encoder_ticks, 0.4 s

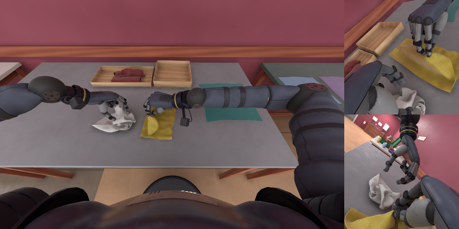R joints 81 33 -98 115 64 -15 15, 428 100 105, 9 49 -86, 16 85 50, 0, tips 14 40 125, 24 49 125, 6 51 126, -10 43 56, -22 42 51. L joints 115 81 -121 129 93 -44 13, 417 230 117, -11 -18 -98, -81 59 -2, 44, tips 15 -17 124, 23 -77 125, 7 -77 125, -10 -40 66, -21 -39 59. Torso joints 618. Base. Head 0 54. Camera 123 0 520, 58 0 -81, 0 -100 0
2971,2427,931,3356,2782,1881,2213,0,14,40,125,24,49,125,6,51,126,-10,43,56,-22,42,51,3361,2969,676,3514,3109,1549,2198,44,15,-17,124,23,-77,125,7,-77,125,-10,-40,66,-21,-39,59,618,0,0,2048,2048,2667

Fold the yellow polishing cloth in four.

2887,2451,977,3355,2724,1985,2195,1,16,54,121,22,45,124,6,46,123,-10,43,56,-21,42,51,3363,2981,680,3511,3122,1540,2178,45,15,-17,124,23,-77,125,7,-76,125,-10,-40,66,-21,-39,59,618,0,0,2048,2047,2667
